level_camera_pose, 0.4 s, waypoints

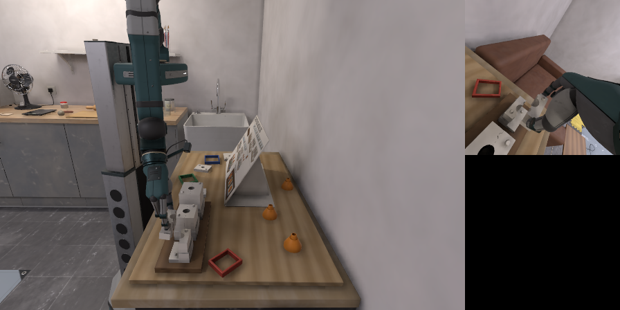R -158 378 531, 15 99 1, 7 0 -100, 35, tips 16 12 125, 15 79 125, 6 45 63. Base. Camera 528, 1 36 93, 100 -2 0
R461594383515599501507500400035t500500500i500500500m500500500 B500500500

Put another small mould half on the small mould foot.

R460605383515599501507500400020t502522497i502478496m500499501
